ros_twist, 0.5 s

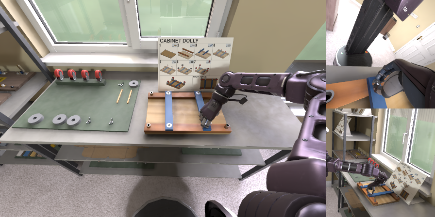R 398 -301 65, 1 0 -100, -50 87 0, 14, tips 12 27 104, 20 52 105, 6 55 105, -8 34 55, -18 33 50. Base. Head -15 49. Camera 126 -23 555, 63 -17 -75, -26 -97 0

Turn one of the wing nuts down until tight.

twist: {linear: {x: 0.000, y: 0.001, z: 0.001}, angular: {x: -0.01, y: 0.01, z: -1.21}}
gripper: {position: 0.000}
thumb: {thumb_x: 0.003, thumb_y: 0.031, thumb_z: -0.013}
index: {index_x: -0.002, index_y: -0.015, index_z: -0.006}
middle: {middle_x: -0.001, middle_y: -0.016, middle_z: -0.007}
ring: {ring_x: 0.000, ring_y: 0.000, ring_z: -0.009}
little: {little_x: 0.002, little_y: 0.002, little_z: -0.008}
cmd_vel: {linear: {x: 0.000, y: 0.000}, angular: {z: 0.000}}
head: {pan: 0.00, tilt: 0.00}
